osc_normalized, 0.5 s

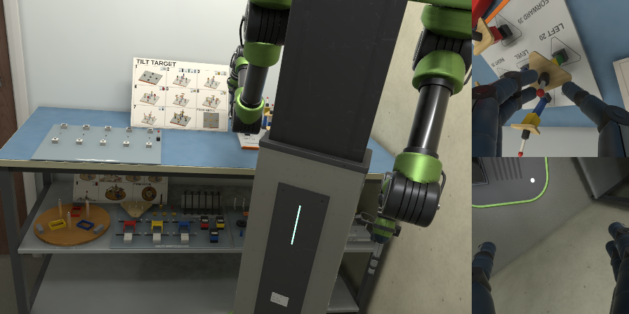R 129 -220 758, 20 0 -98, 98 0 20, 126, tips 0 -75 146, 12 74 147, -12 74 147. L 555 399 976, 15 -37 -92, 12 93 -36, 27, tips 0 22 145, 12 -22 147, -12 -22 147. Base. Camera -1010 -96 1509, 86 28 -42, 36 -93 12

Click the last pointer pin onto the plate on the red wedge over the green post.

[0.000, 0.000, 0.000, 0.000, 0.000, 0.000, -1.00, 0.000, 0.000, 0.000, 0.000, 0.000, 0.000, 0.000, 0.000, 0.000, -0.041, 0.073, 0.214, 0.006, -0.003, 0.007, 0.58, 0.000, -0.010, 0.004, 0.000, 0.011, 0.000, 0.000, 0.011, 0.000, 0.000, 0.000, 0.000]
